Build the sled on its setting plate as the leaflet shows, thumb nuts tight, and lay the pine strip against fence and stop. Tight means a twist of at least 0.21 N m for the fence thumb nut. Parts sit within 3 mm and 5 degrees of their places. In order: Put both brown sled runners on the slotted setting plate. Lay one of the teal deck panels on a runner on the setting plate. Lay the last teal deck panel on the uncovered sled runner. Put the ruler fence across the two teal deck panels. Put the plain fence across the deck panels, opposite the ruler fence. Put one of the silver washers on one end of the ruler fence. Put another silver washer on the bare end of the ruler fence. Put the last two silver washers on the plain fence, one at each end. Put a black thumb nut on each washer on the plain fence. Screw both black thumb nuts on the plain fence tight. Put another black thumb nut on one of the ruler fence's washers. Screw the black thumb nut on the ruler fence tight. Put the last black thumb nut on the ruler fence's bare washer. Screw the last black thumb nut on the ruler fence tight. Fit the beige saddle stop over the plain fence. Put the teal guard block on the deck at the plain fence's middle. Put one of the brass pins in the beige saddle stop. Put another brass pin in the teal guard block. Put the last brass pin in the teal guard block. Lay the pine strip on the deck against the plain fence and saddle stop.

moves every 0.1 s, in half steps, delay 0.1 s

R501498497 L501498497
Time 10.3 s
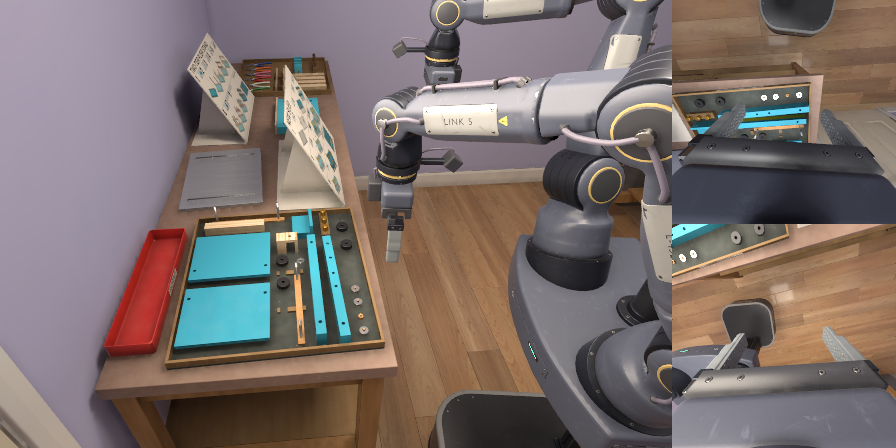C538 R555606479500600500505500600110e631536461 L526625399500600500495500400110e578541346

R501492497 L501494497
R504478498e500482500 L502480499e500482500
R504462498e500464500 L504462498e500464500
R503452496e500456500 L504450498e502454499
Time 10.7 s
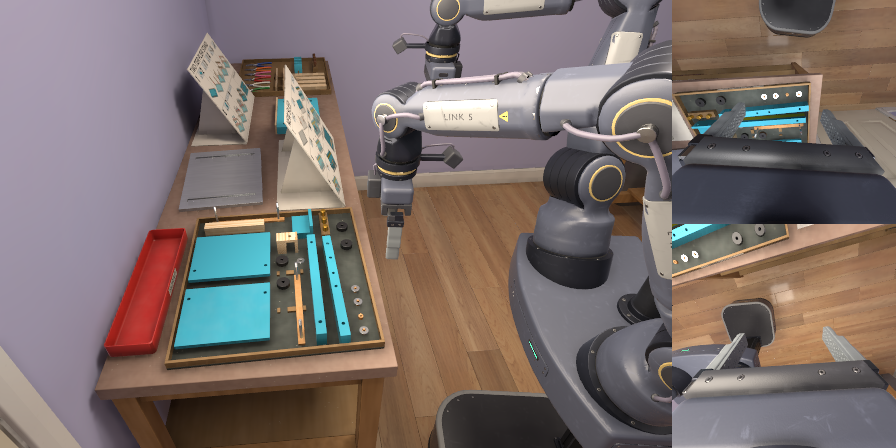C538 R555603479500600500506500600110e631535461 L525622399500600500495500400110e578540346

R503450496e500458500 L503450496e502458499
R501452497e500460500 L501454497e500460500
R502462499e497460499 L501462497e498460501
R501478497e496462500 L502478499e496466502
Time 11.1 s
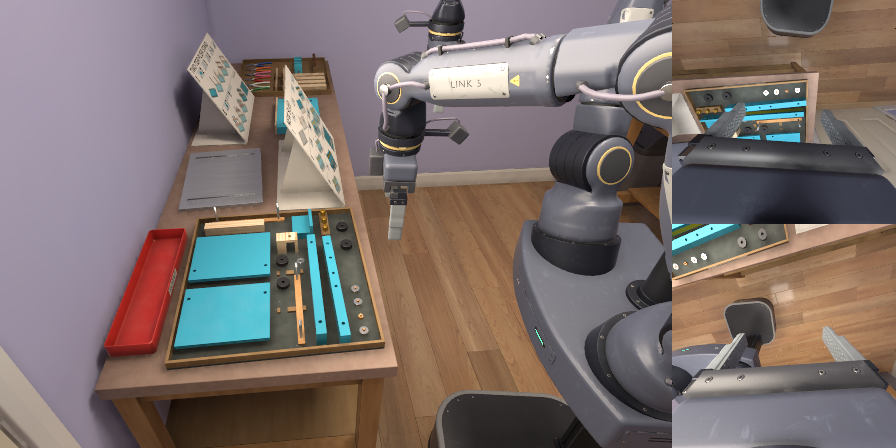C538 R555593478500600500506500600110e631525461 L526612399500600500495500400110e578531346

R503492496e497480499
hold
hold
hold
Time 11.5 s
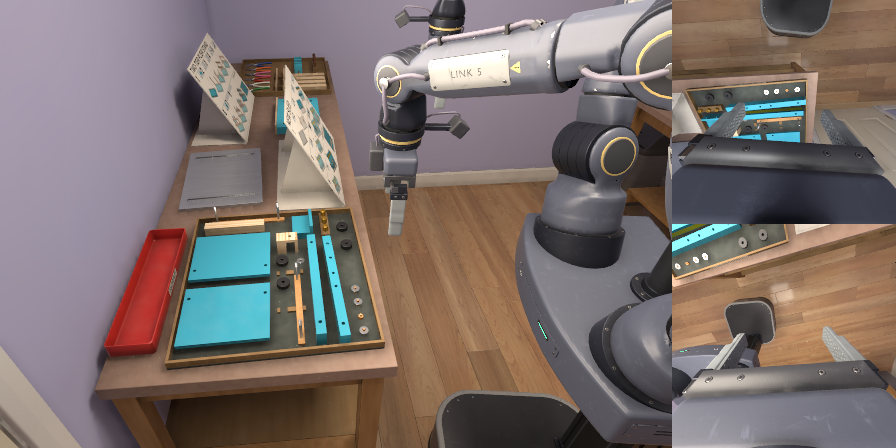C538 R555591478500600500506500600110e631520461 L526611399500600500495500400110e578526347

L503496496
R494492492500496500460 L500498482500500500460
R481486480500488500460 L497498457500500500460
R463498465500480500460 L493498428501498502460
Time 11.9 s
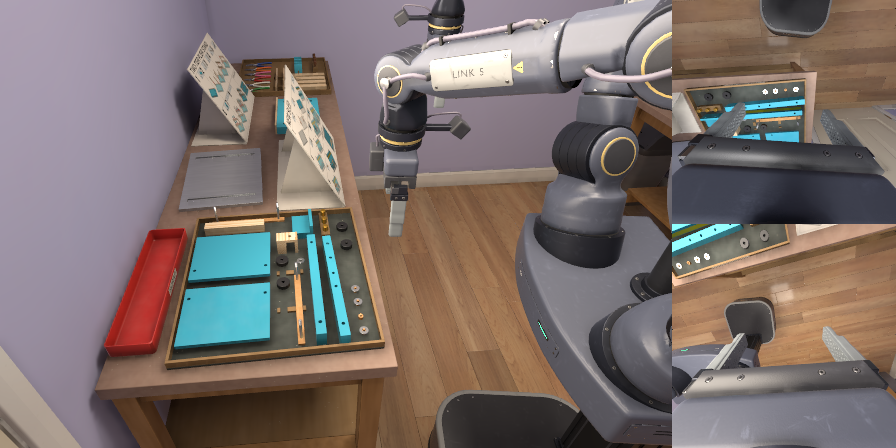C538 R554590478500600500503500600110e630520461 L525610397500600499494499400110e578526346

R447526451500470500500 L491498406
R436546442501464502500 L491502395500498500460
R432554440501462502460 L489504392500498500460
R432556440501462502460 L490514394500498500460
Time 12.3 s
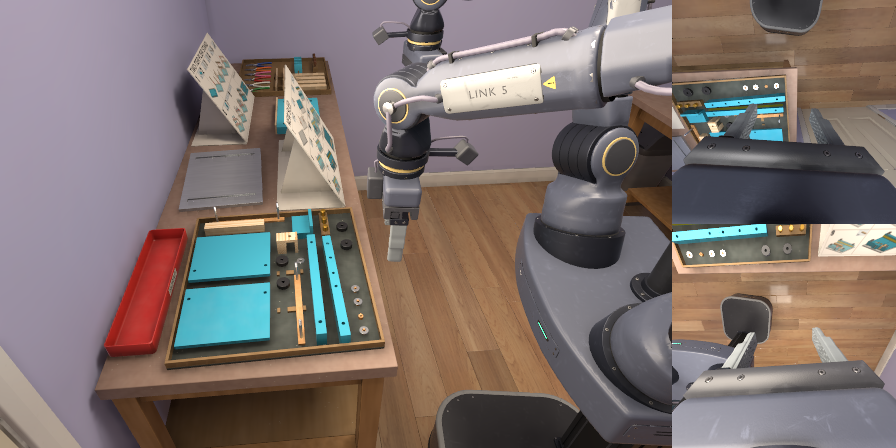C538 R542597467500600500480500598073e619519459 L523611377500600500496500400069e581523334

R432556440500462500460 L491528400500498500460
R430556441500460500471 L493548410
R430554441499460503500 L493568423
R433552442499462503500 L496582442
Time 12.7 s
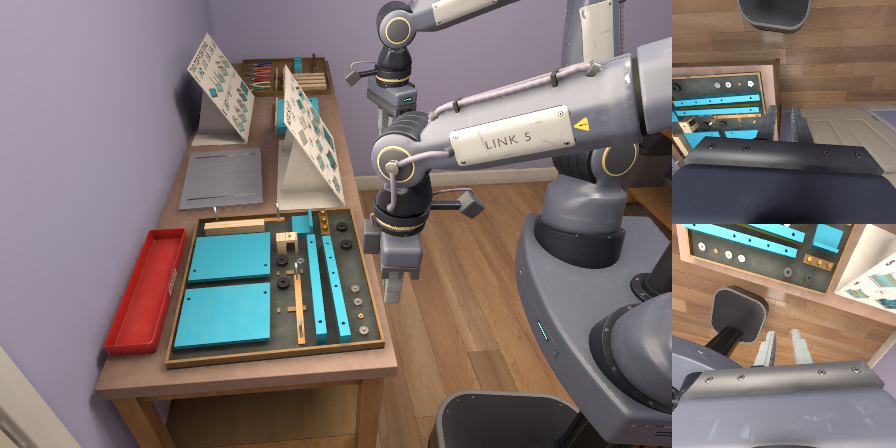C538 R527609454501600500453500588022e601521454 L521619356500600501497501400022e583522324

R433554442501462502500 L498594461
R430556441501462502500 L500602478
R431556442498462501500 L500602491
R431556442498462501500 L501592497
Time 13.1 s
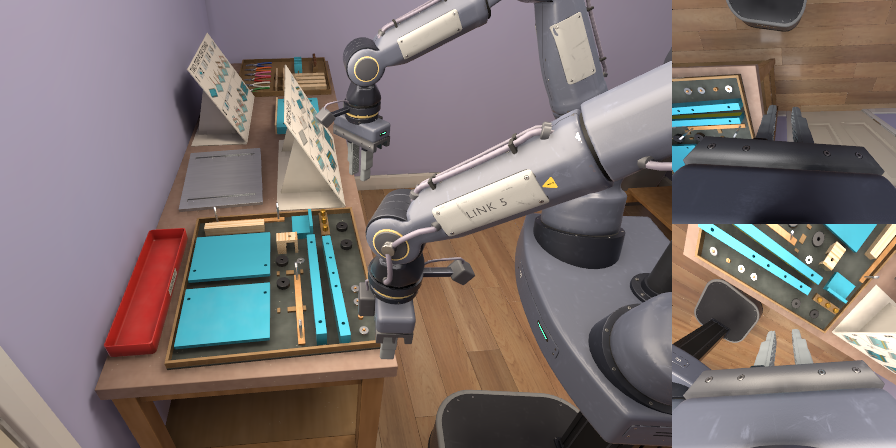C538 R511622441501600501429500571022e583526448 L520640349500600500497500400022e574527325

R432554444501462502500 L503572501
R432554440501462502500 L504548500
R433552442499462503500
R434552443499462503500
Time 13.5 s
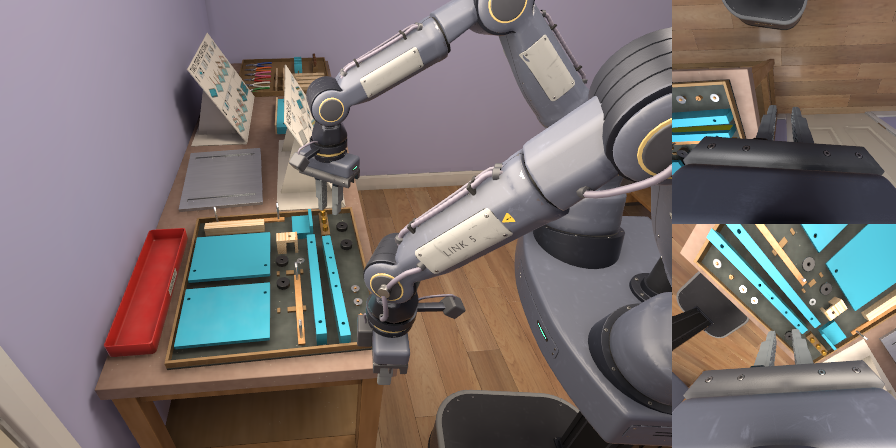C538 R496634429501600500412500548022e566537442 L520654349500600500497500400022e565533328

R431554442500462500500
R431556442500462500500
R431556442501462502500 L500500500
R439550448501466502500
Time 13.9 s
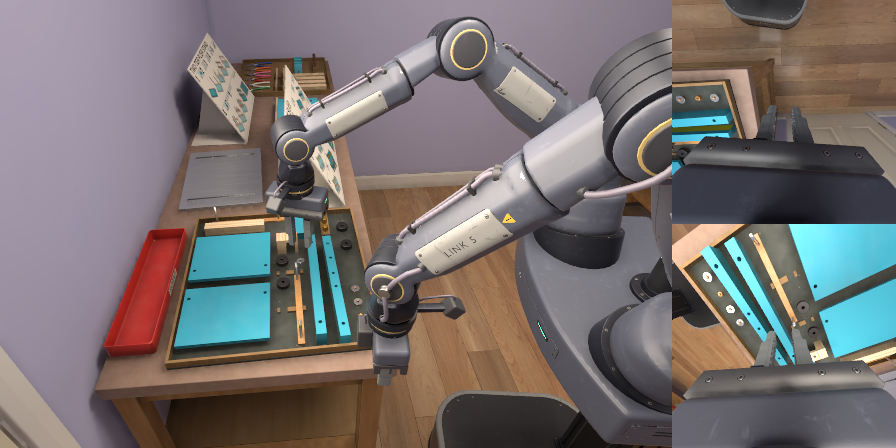C538 R481646416501600500402501521022e552553435 L520654349500600500497500400022e565533328

R450538458499472503500
R469524473499482503500
R488508488
hold
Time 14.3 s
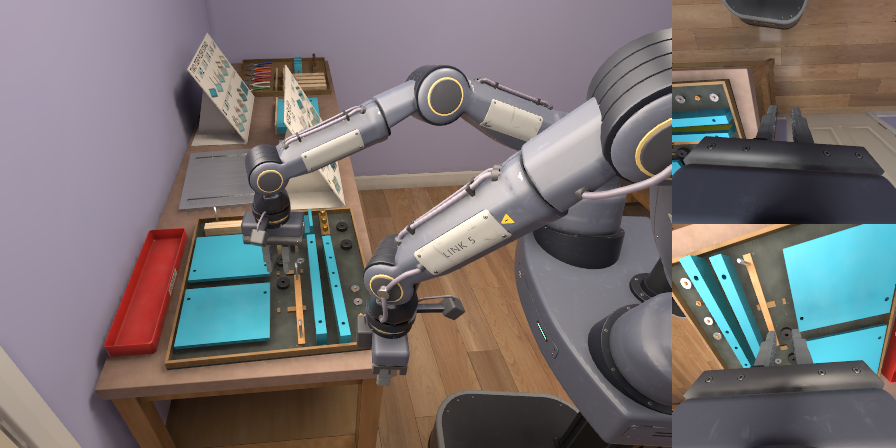C538 R472654408500600500400500503022e544570428 L520654349500600500497500400022e565533329

hold
R503498501500500500500
hold
R503500501
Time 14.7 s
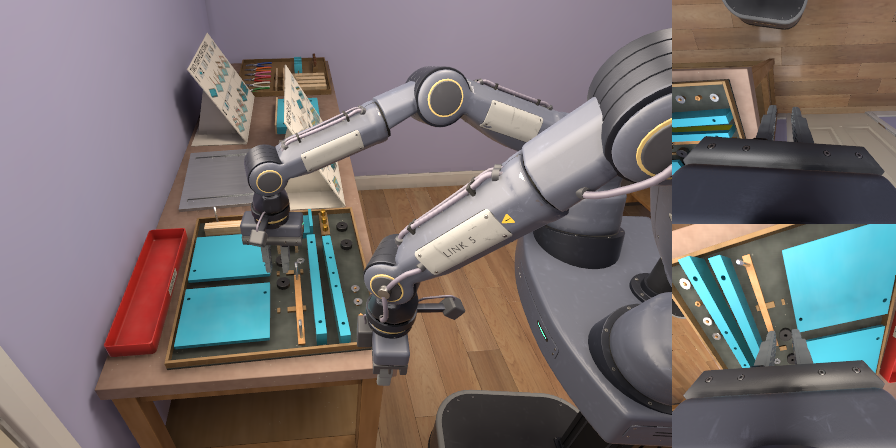C538 R472654408500600500400500503022e544570427 L520654349500600500497500400022e565533329

hold
hold
R504498503 L504496500
hold
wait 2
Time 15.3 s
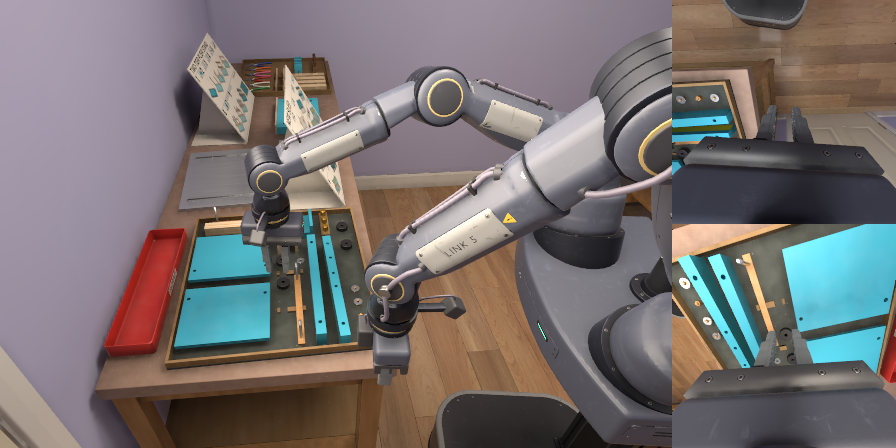C538 R472654408500600500400500503022e544570427 L520654349500600500497500400022e565533328

hold
B502496501
B506488503
B511478505
B515470507
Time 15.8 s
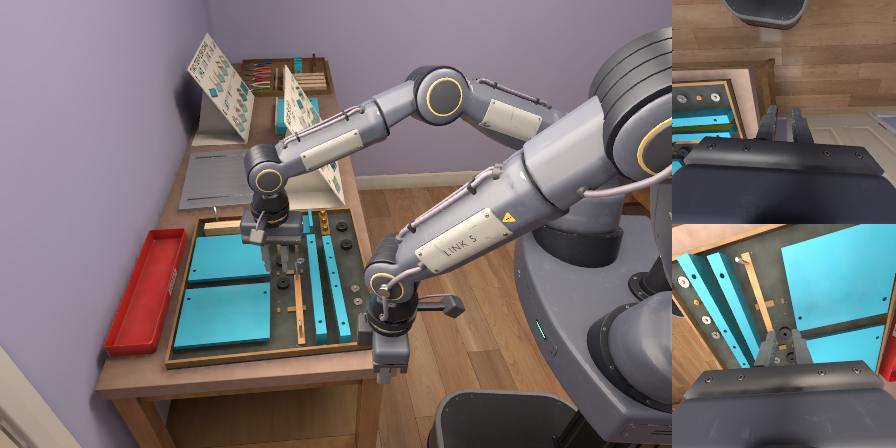C538 R471654409500600501400500503022e543570429 L520654350500600501497501400022e564533330

R502498504 B519462508
B523455510
B526450512
B527447512
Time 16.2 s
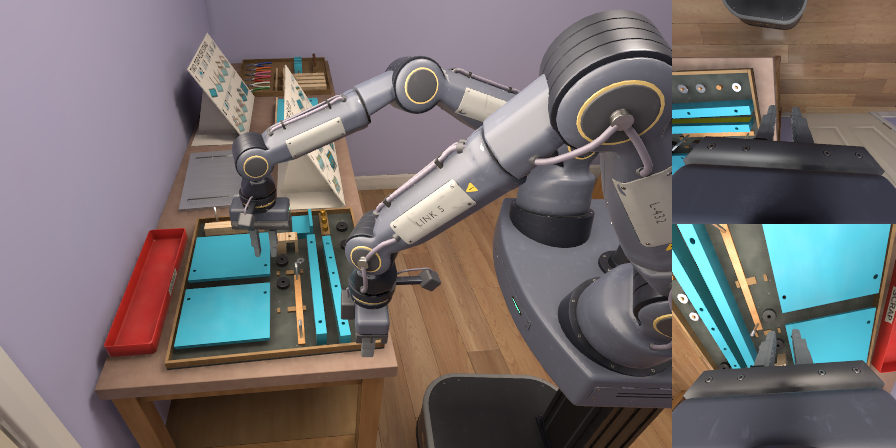C538 R463653422500600501400500500022e534570443 L513654364500600500500500400022e558533345

B529443513
B531440514
B532438514
B530440514
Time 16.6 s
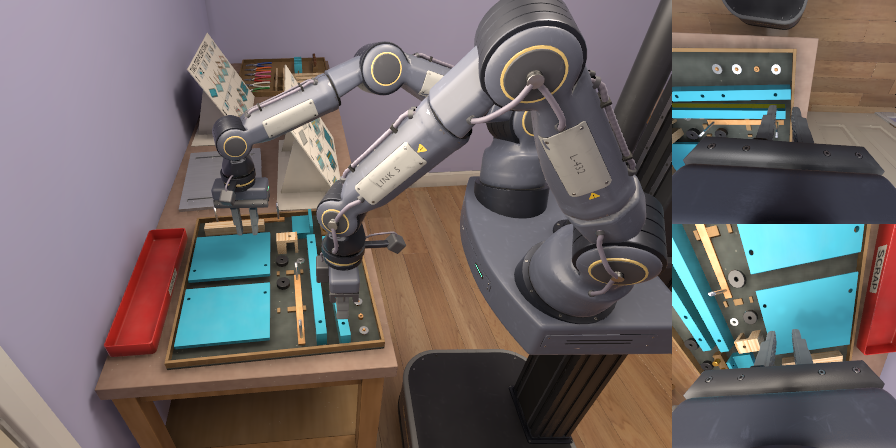C538 R450653440500600501400500496022e520570464 L502654384500600500504500400022e548533367

B530441514
B528445512
R504498498 B527448512
B523455511
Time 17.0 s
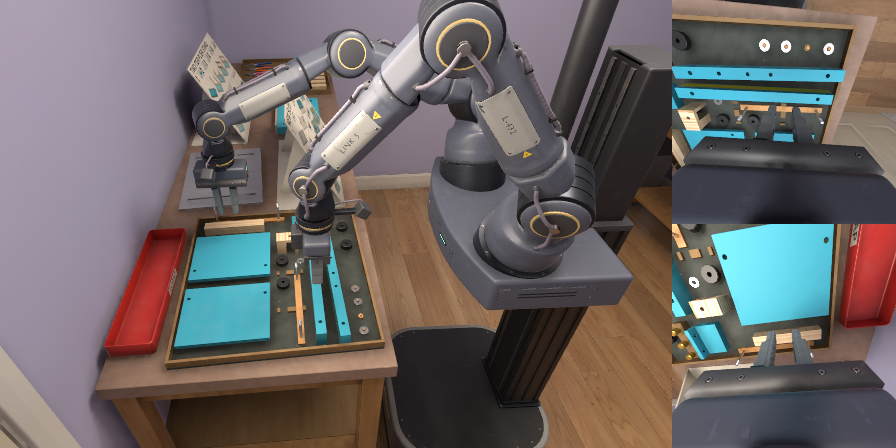C538 R436654459500600500400500492022e505570486 L490654405500600500508500400022e537533390

B520461509
B516468507
B512476505
B508484504
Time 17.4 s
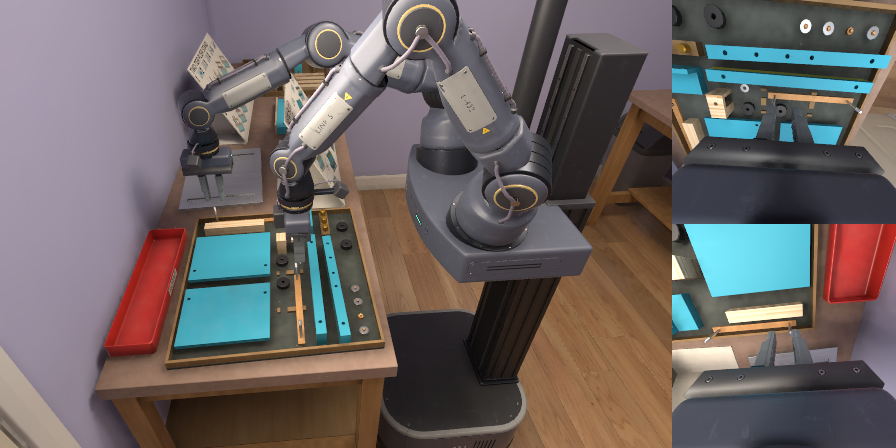C538 R425654471500600500401500490022e494570500 L481654419500600500511500401022e529533405

B503493502
hold
hold
hold
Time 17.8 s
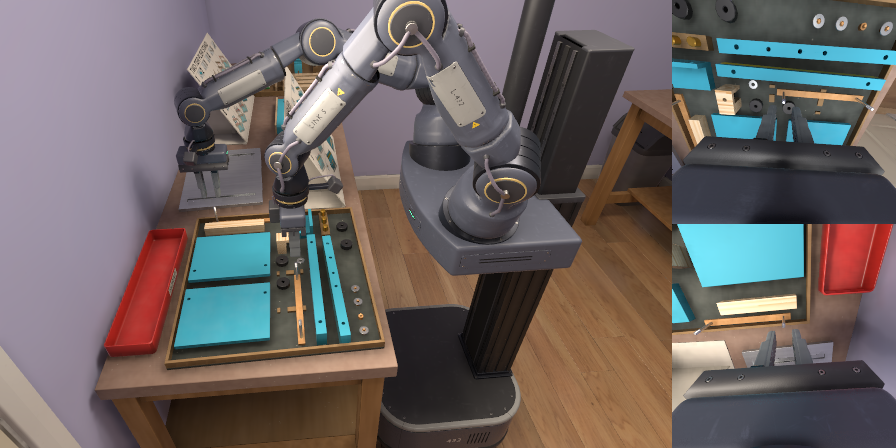C538 R423654474500600500401500489022e492570503 L480654422500600500511500401022e527533408

hold
L501500502
hold
hold
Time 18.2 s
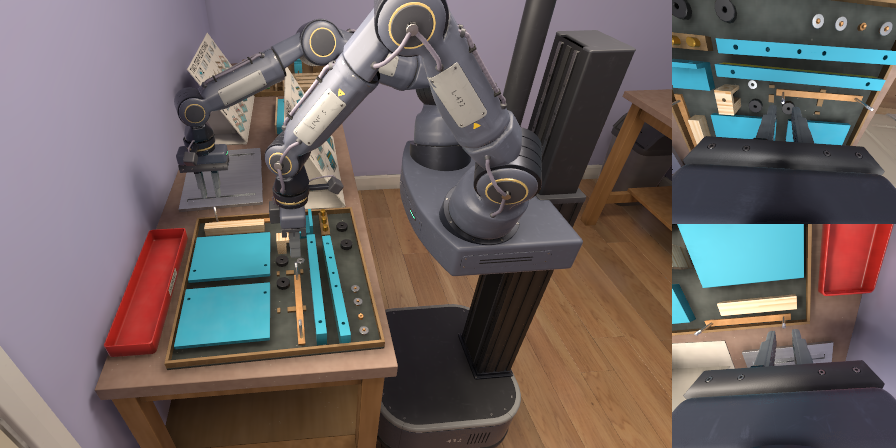C538 R423654474500600500401500489022e492570503 L480654422500600500511500401022e527533408

R503516501 L501516502
R504536503 L499536503499500498500
R502546504 L499546503
R501542502 L501544502
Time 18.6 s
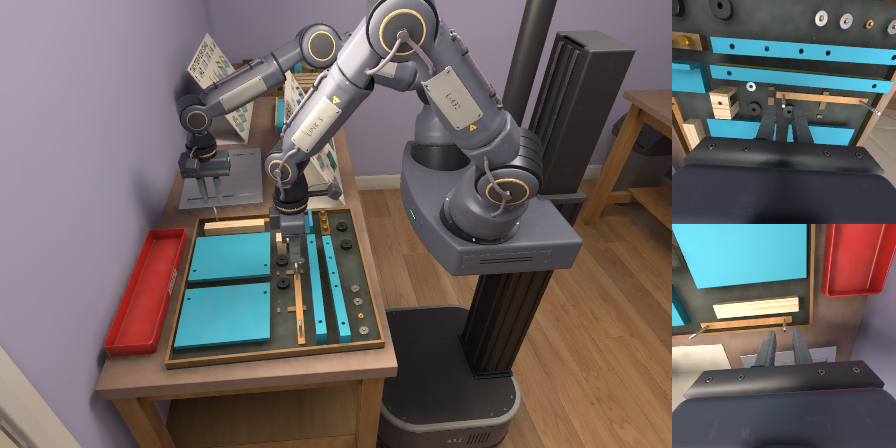C538 R423659474500600500401500489022e491572503 L479659422501600500511500401022e524536409

R503536501 L503536501
R504530503 L503530501
R503526501 L503524501
R503520501498500501500 L502520499
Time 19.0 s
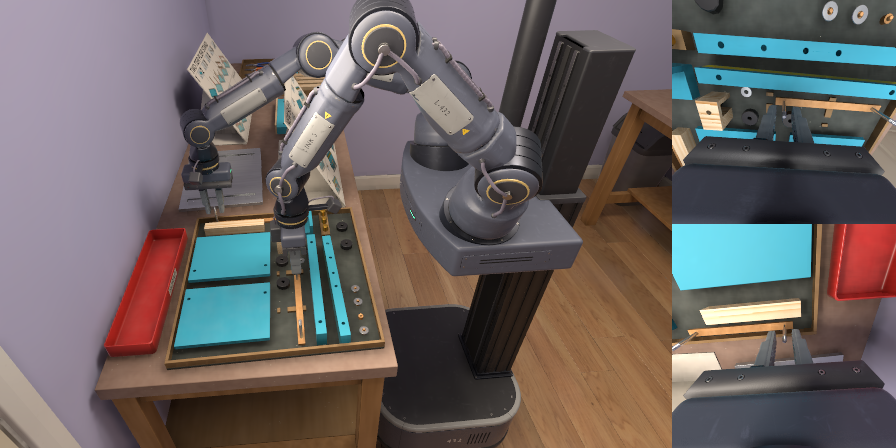C538 R423667474500600501401500489022e490576503 L479667423501600500511500401022e518540411

R503510501 L502512499
hold
hold
R502498499500500500478 L503498501501500502478
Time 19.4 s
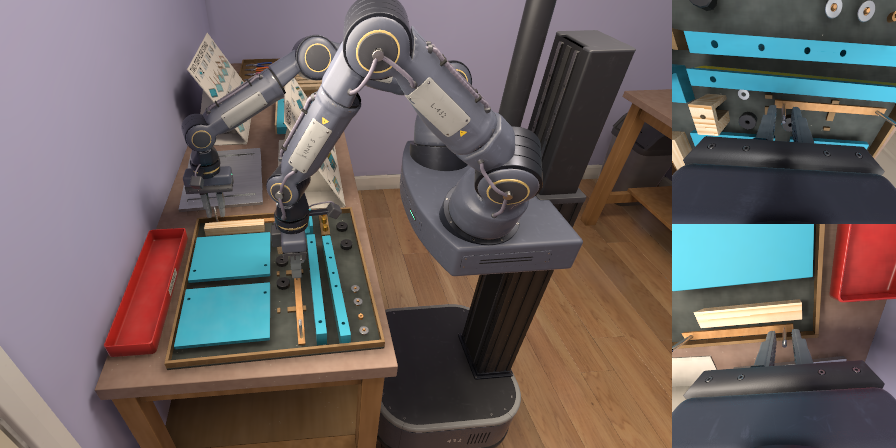C538 R423669474500600500401500489022e489578503 L479669422501600500511500401022e516542411

hold
R503498501
hold
hold
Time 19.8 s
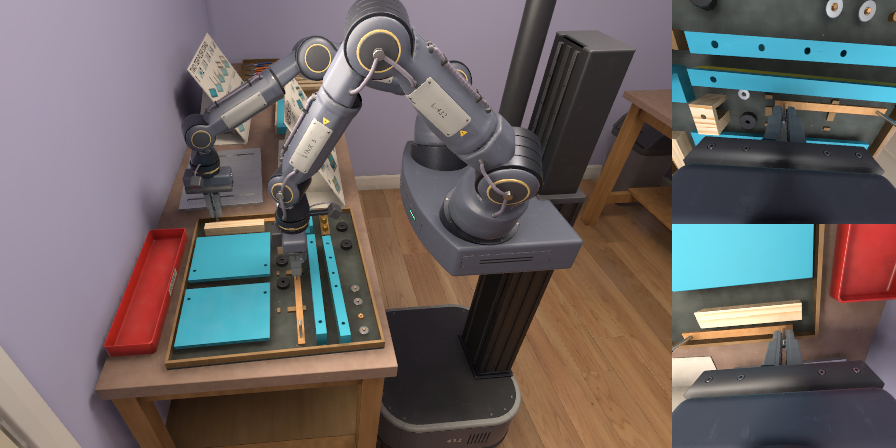C538 R423669474500600500401500489005e489578503 L479669422500600500511500401005e517542411

hold
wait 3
R503472501500502500500
R503448501500504500500
R505442506500516500500
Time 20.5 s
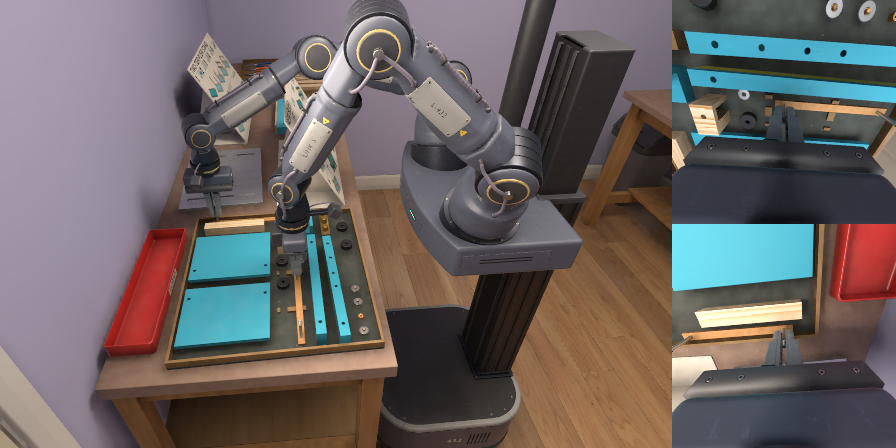C538 R423668474500600500401500489004e489577503 L479669422500600500511500401005e517542411

R508454512500528500500
R507464514500536500500
R507476514500538500500
R507484514500538500500
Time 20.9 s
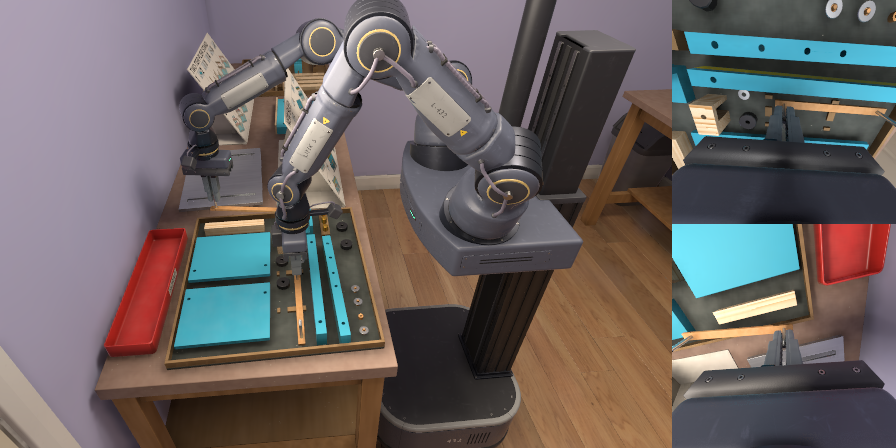C538 R424657476500600500400500508004e492569504 L479669422500600500511500401005e517542411

R506486513500538500500 L500494500
R506490513500538500500 L500474500
R507490514500538500500 L501450502
R510492515499538498500 L498436505500506500500
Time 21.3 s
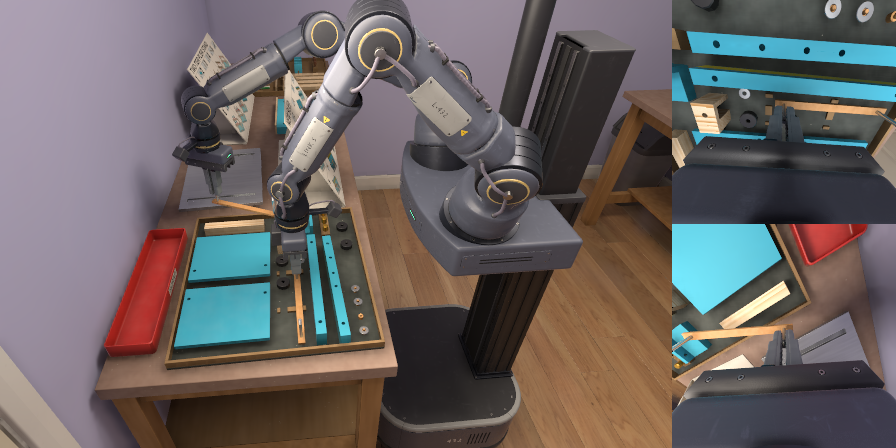C538 R425655479499600500407499536004e493565505 L479667422500600500512500401005e518541411

R510494515500538500500 L491434509499514498500
R507496514500538500500 L480446514499526498500
R506496513500536500500 L474462520500534500500
R507498514500536500500 L472478520500536500500
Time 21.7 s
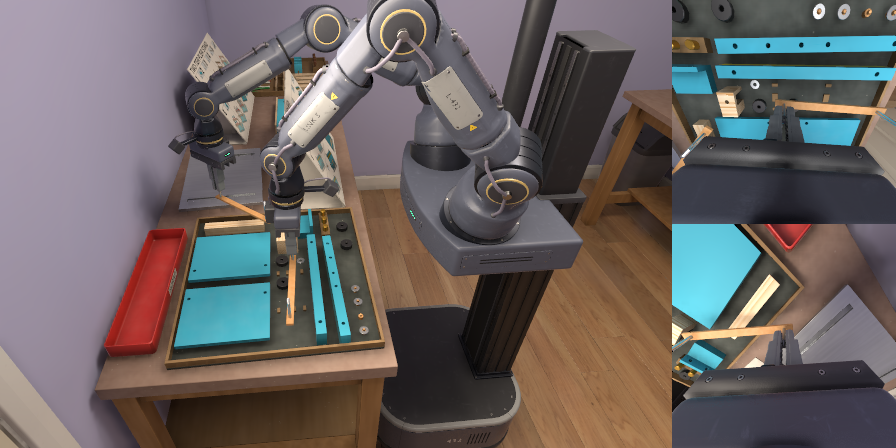C538 R426653482499600500421500561004e494563506 L477654424500600500501500400005e524535409

R507498514500538500500 L472488520500536500500
R507496514500538500500 L473494522500538500500
R507498514499538498500 L472498520501538502500
R507498514499538498500 L474500520499536503500
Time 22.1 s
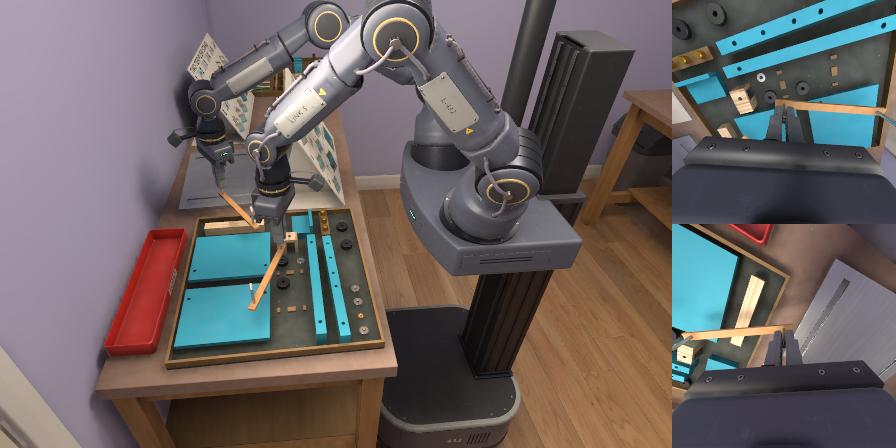C538 R427653485500600500441500581004e495560506 L470651429501600500473500404005e522537408

R507498514500538500500 L472498520498536501500
R509498513500538500500 L473498522500538500500
R509498513500538500500 L472498520500536500500
R507498514500538500500 L472500520501536502500
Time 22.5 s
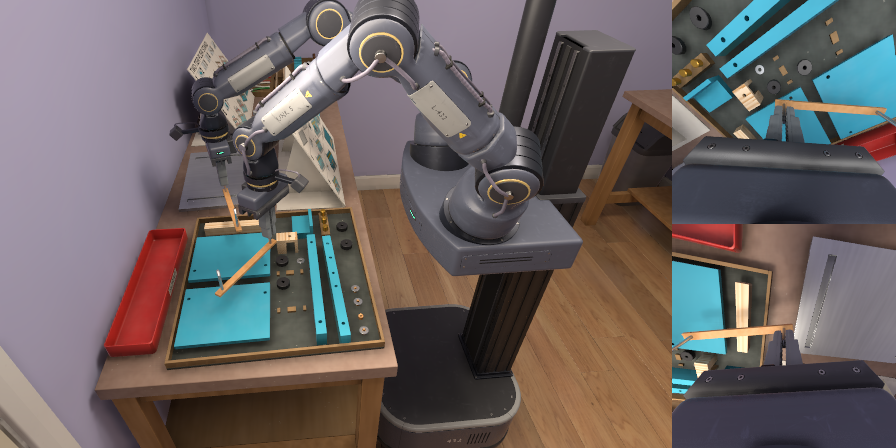C538 R428653488500600500467500594004e496559506 L464651433501600500447500415005e518541409

R507498514500538500500 L472500520501538502500
R506498513500536500500 L472498520500536500500
R507498514500538500500 L473498522500536500500
R507498514500538500500 L472498520500538500500
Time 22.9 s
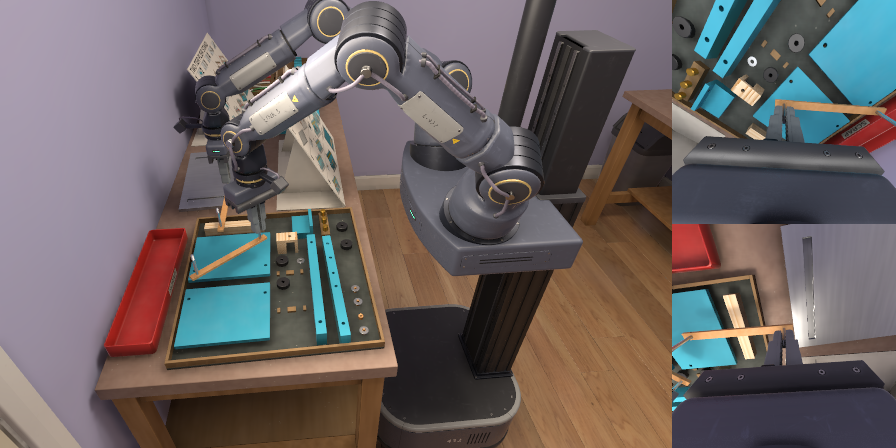C538 R429653491500600500495500600004e497557506 L457651438501600500426500433005e514546409

R507498514500538500500 L472498520501538502500
R509498513500538500500 L472498520499538503500
R509498513500538500500 L472500520498536501500
R506496513500538500500 L473502522500536500500
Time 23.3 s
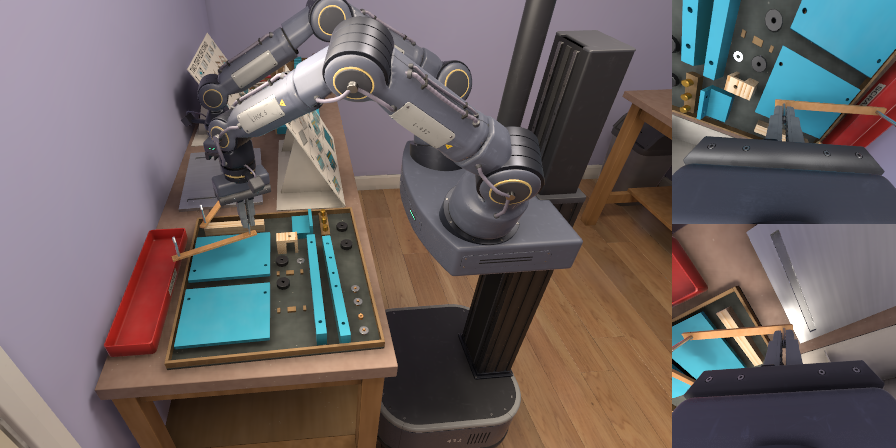C538 R430654494500600500524500597004e498556506 L451651442500600500410500456005e510551410

R506498513500538500500 L474506520501536502500
R509500513500538500500 L480518514501528502500
R507498514500538500500 L487528511500518500500
R507498514500538500500 L494522505500510500500
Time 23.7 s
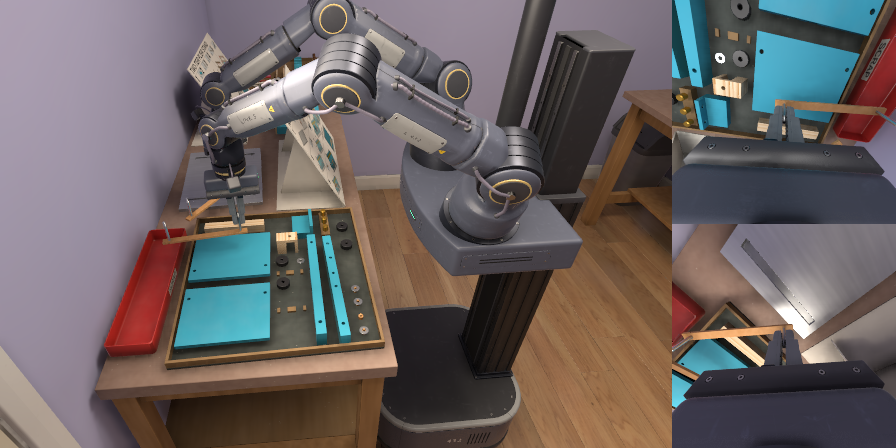C538 R431653497500600500551500586004e499554505 L445653446500600500402500480005e506557412

R509500513500538500500
R509500513500538500500
R506500513500536500500
R506504513500536500500
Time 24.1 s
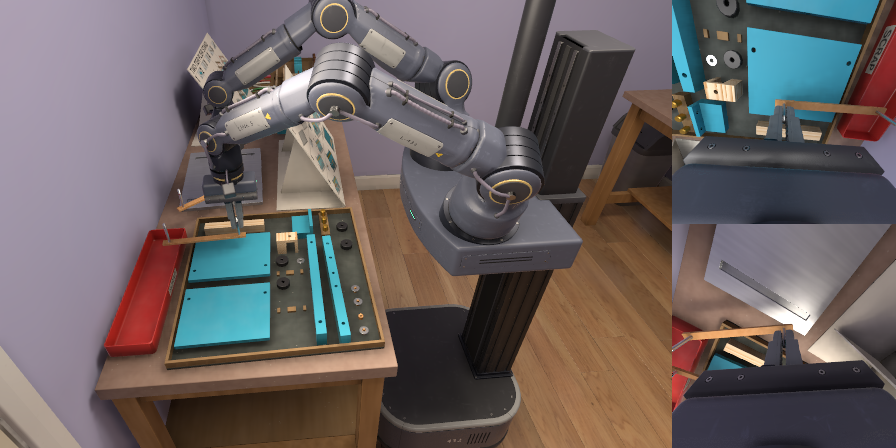C538 R433654500500600500573500568004e500554504 L444656447500600500401500485005e504559413

R507506514501538502500
R507508514501538502500
R506508513498538501500
R509514513498538501500
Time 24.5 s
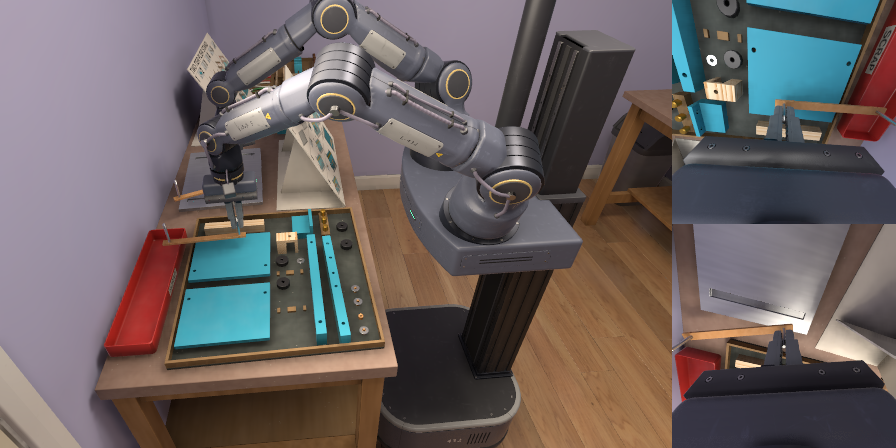C538 R434655503500600500589500545004e500553503 L444656447500600500401500485005e504559413

R509522513500536500500
R507532510500528500500
R504536507500520500500
R503524505
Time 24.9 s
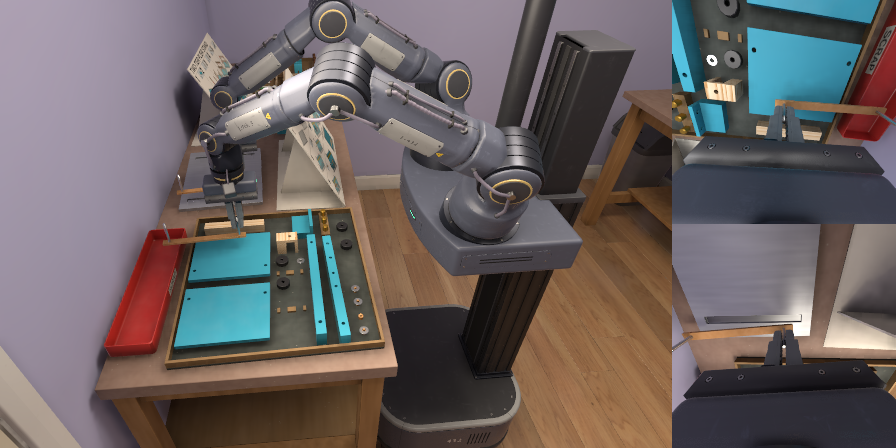C538 R435660505500600500598500520004e499555502 L444656447500600500401500485005e504559413

hold
R502496499501500502500
hold
R502498499500500500500
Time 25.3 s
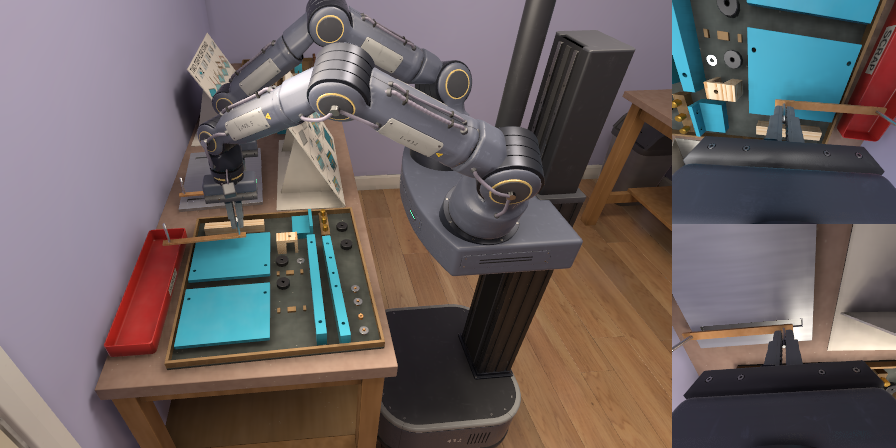C538 R435663506500600500599500516004e498557502 L444656447500600500401500485005e504559413

hold
B500499500
B500493500
B500482500
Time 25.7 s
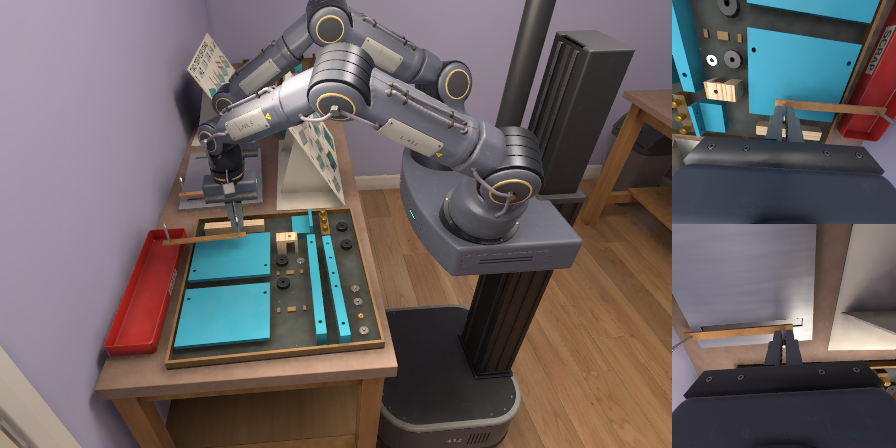C538 R435663506500600500599500516004e498557502 L444656447500600500401500485005e504559413

B500468500
B500456500
B499448500
B499441500
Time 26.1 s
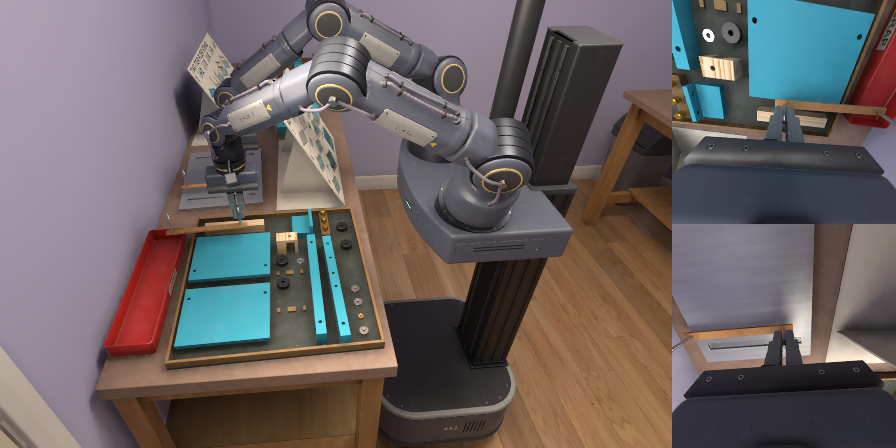C538 R434663518500600500599500516004e497557515 L443656459500600500401500485005e503560426

B499438499
B499438499
B500440500
B500446500
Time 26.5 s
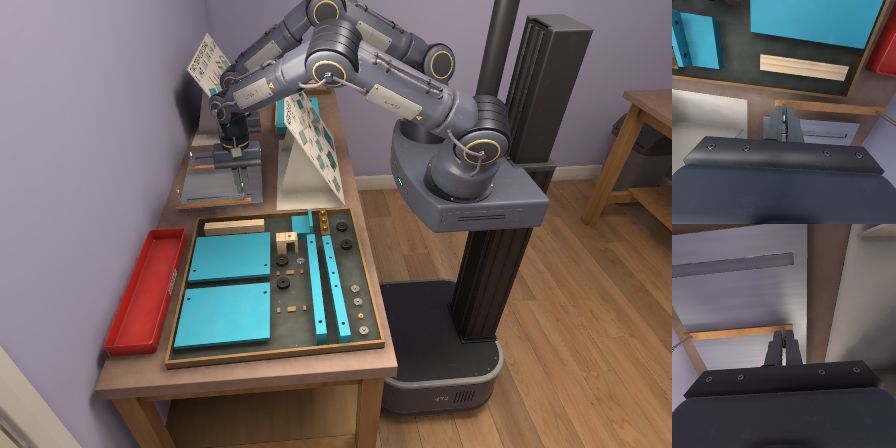C538 R432663545500600500599500516004e495557541 L441656486500600500401500485005e501559452

B500456499
B499467500
B499478500
hold
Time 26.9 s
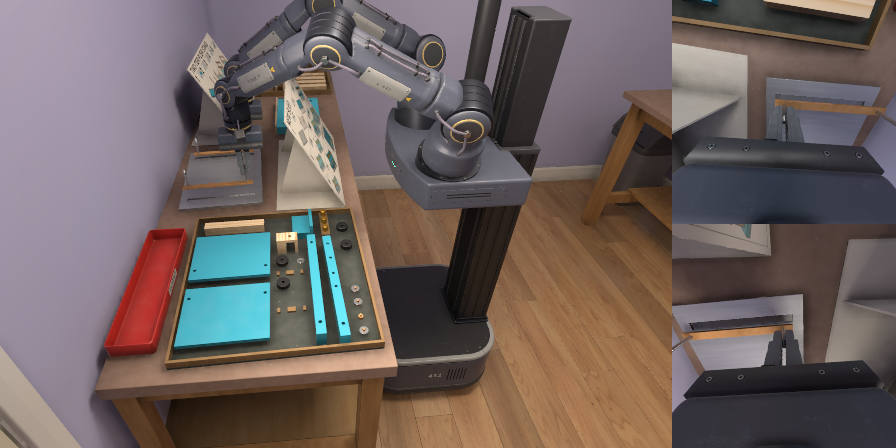C538 R430664565500600500599500516004e493557561 L439656506500600500401500485005e499559472

hold
hold
hold
hold
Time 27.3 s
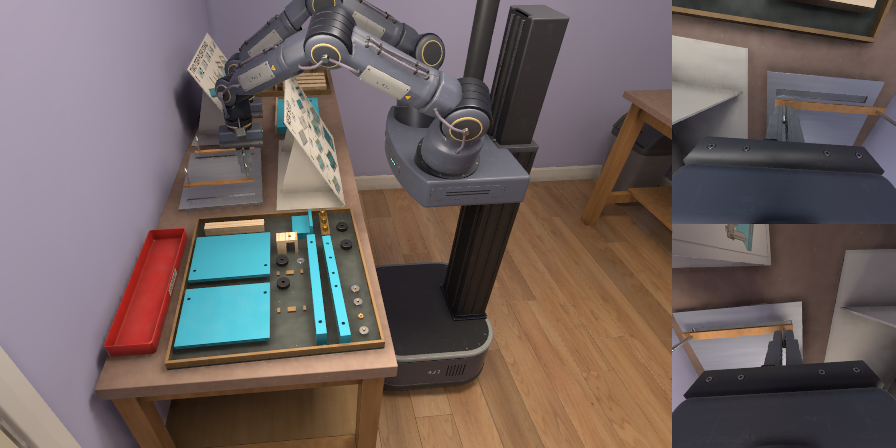C538 R430663566500600500599500516004e493557563 L439656507500600500401500485005e499559474

hold
hold
R502500499 L502502499
R502506495 L503516496
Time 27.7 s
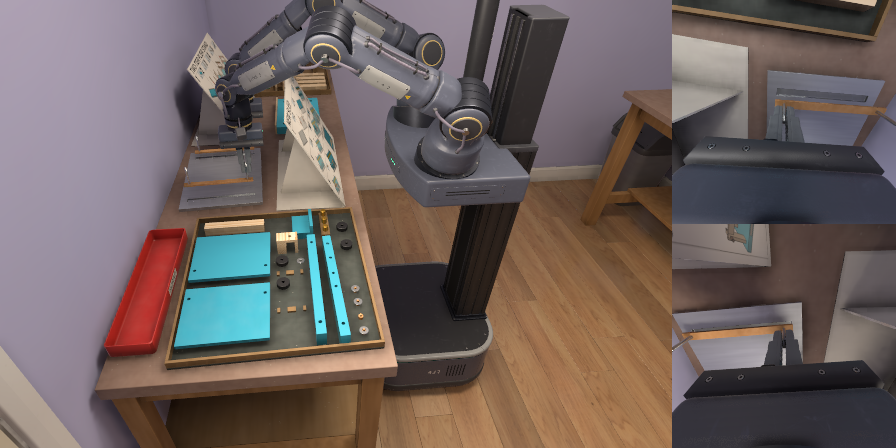C538 R430663567500600500599500515004e493557563 L439656508500600500401500485005e499559474

R501512493 L503534492
R501510493 L503542492
L503538496
L502520499
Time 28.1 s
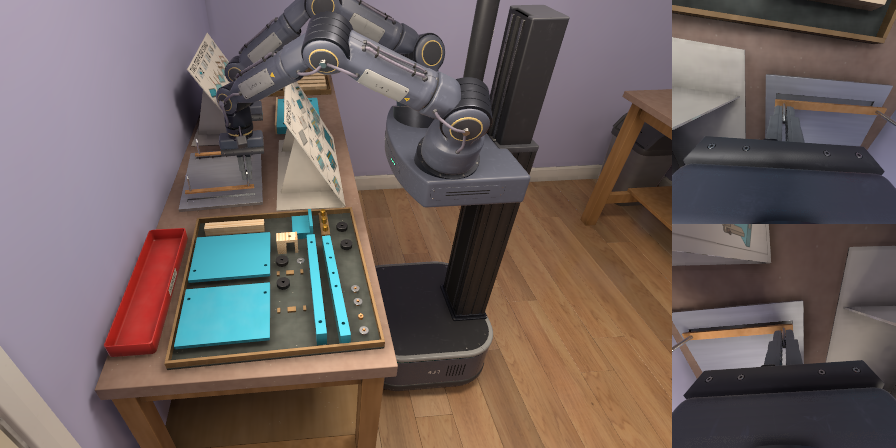C538 R430666566500600500599500515004e492559562 L439663507501600500401501485005e498563474

hold
L502498499
hold
L503500501
R501502502 L503502501
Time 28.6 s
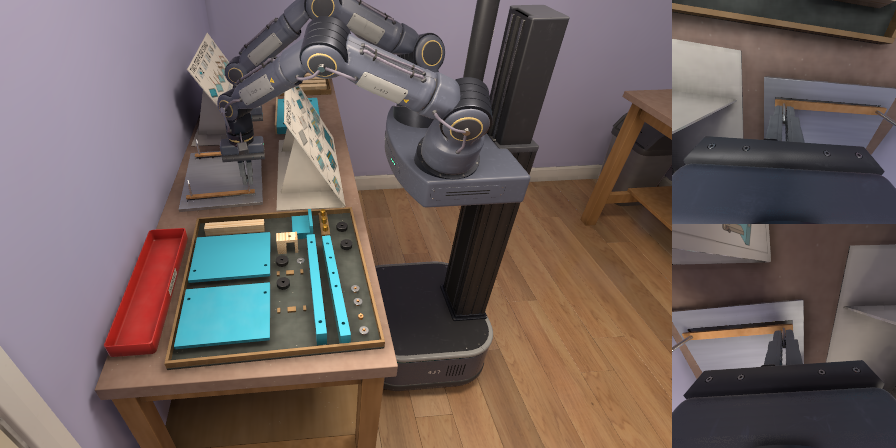C538 R430666566500600500599500516004e493559562 L439666506500600500401500485005e497564474

R501506502502500499500 L503506501
R501508502 L503508501
R503506501 L502508499
R503506501 L502506499
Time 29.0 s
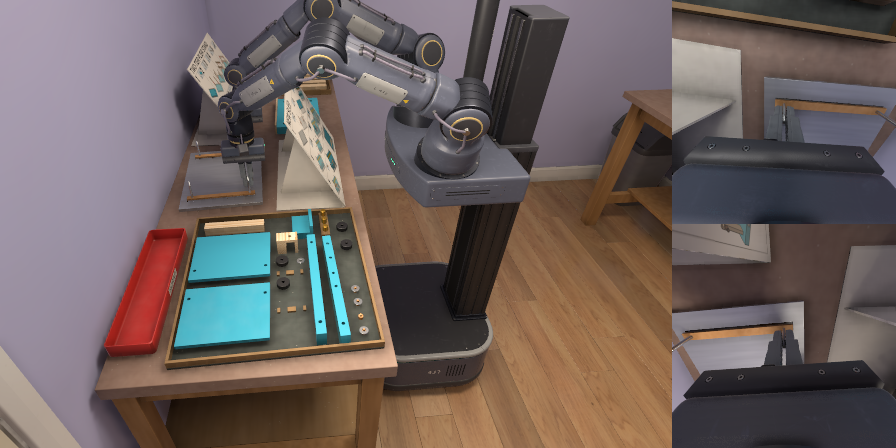C538 R430667566500600501599499516004e492560562 L439667507501600500401501485005e497565474

R503508501 L501506502
R502508499 L501508502
R502506499 L502508499
hold
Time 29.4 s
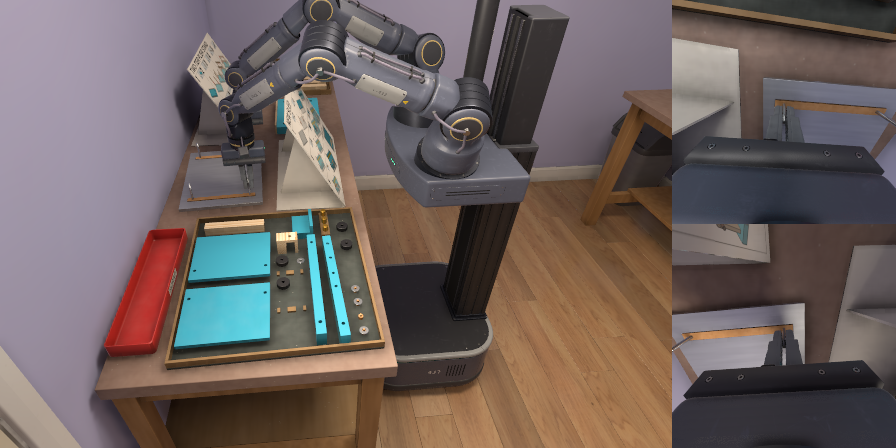C538 R430669566500600501599499516004e491561562 L439669507500600500401500485005e496566475

R503498501 L502498499
hold
L503498501
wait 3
R503498501500500500514 L502498499500500500514
R503498501500500500510 L502498499500500500510
hold
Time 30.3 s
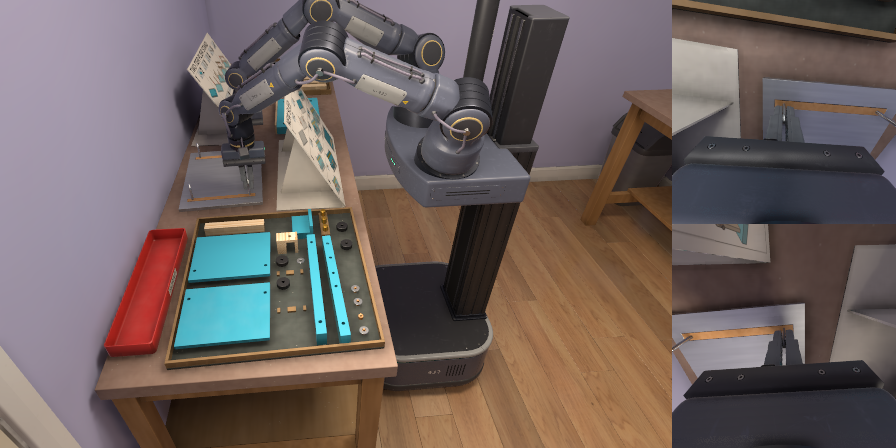C538 R430669566500600501599500516004e491561562 L439669507500600500401500485005e496566475

hold
hold
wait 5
R501498497
hold
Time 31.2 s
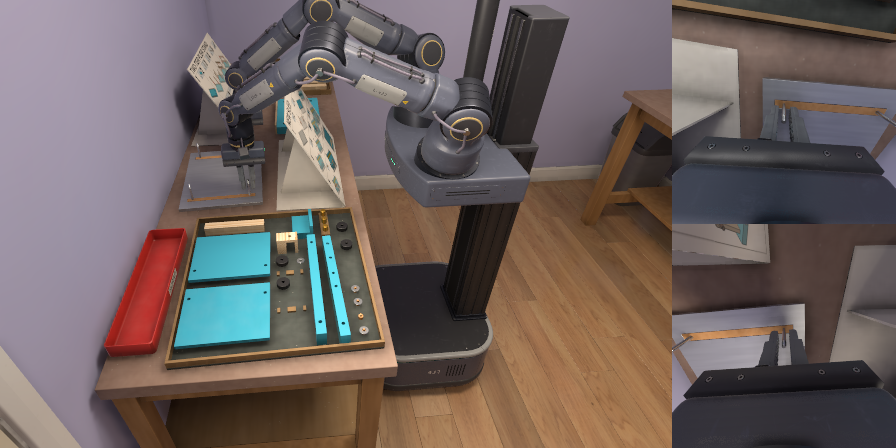C538 R430669566500600501599500516014e491561562 L439669507500600500401500485015e496566475

hold
hold
R503474501 L503478501
R504450498 L504458498500500500540
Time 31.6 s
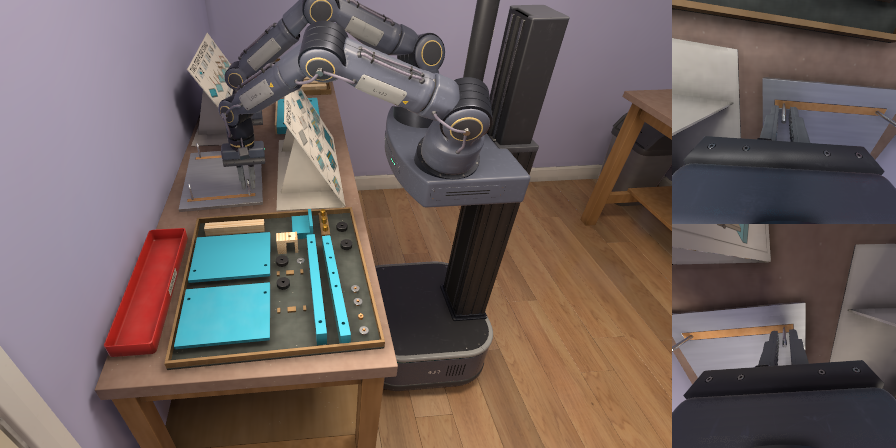C538 R430669566500600501599499516014e491561562 L439669507500600500401500485015e496566475

R506432490 L505442491500502500540
R507430479500500500540 L507442479500502500540
R515452453500502500540 L515458453500502500540
R521482425502502499540 L522480427497502499540
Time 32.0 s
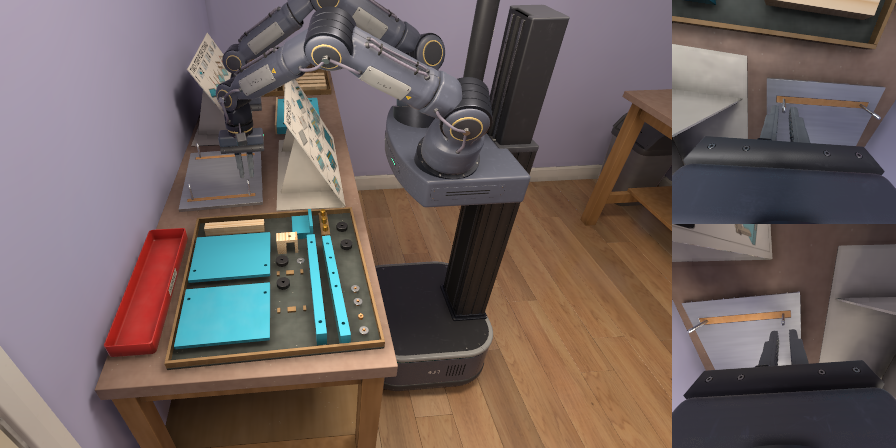C538 R431655563500600500599500515014e496554561 L440657504500600500401500486022e499560472

R525504405502502499540 L524496412497504499540
R525518403502504499540 L521506416497504499540
R526524404500504500540 L515520444498502501535
R525522410501502502540 L509528473500502500500
